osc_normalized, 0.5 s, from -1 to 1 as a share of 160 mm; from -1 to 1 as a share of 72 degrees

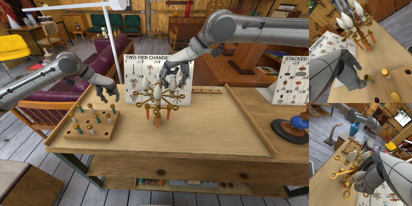R 551 -56 1062, 1 -1 -100, 13 99 -1, 38, tips 14 24 134, 26 78 135, 7 78 135, -11 44 71. L 582 245 938, 0 0 -100, -26 97 0, 21, tips 14 -25 135, 16 -78 136, 7 -47 80, -11 -44 71. Base. Camera 138 4 1333, 74 3 -67, 4 -100 0

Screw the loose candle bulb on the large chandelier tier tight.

[0.001, 0.009, 0.008, 0.003, 0.000, 0.504, 0.71, 0.008, 0.057, -0.002, 0.001, -0.003, 0.005, -0.001, -0.018, 0.000, 0.000, 0.000, 0.000, 0.003, 0.002, -0.002, 0.000, 0.000, 0.000, 0.59, 0.000, 0.000, 0.000, 0.000, 0.000, 0.000, 0.000, 0.000, 0.000, 0.000, 0.000, 0.000, 0.000, 0.000, 0.000]
